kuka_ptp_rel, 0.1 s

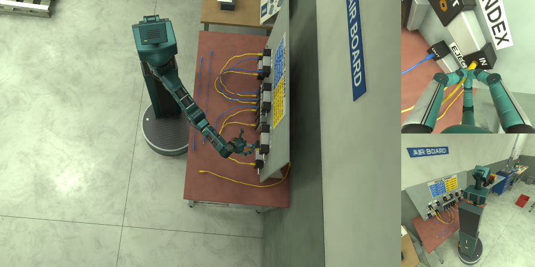R joints -26 56 38 47 -98 -1, 577 433 239, 23 81 -54, 91 2 42, 1, tips 0 -9 154, 5 3 151, -10 6 154. Torso joints 762. Base. Camera 973 -48 2122, -29 10 -95, 25 97 3

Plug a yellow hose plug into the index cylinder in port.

PTP_REL {A1 -0.04, A2 -0.05, A3 0.14, A4 0.01, A5 -0.02, A6 0.09}
GRIP(0.0)
SET_thumb({thumb_x 0.0, thumb_y -6.0, thumb_z 1.0})
SET_index({index_x 5.5, index_y 3.5, index_z 1.5})
SET_middle({middle_x -6.0, middle_y 3.5, middle_z 1.5})
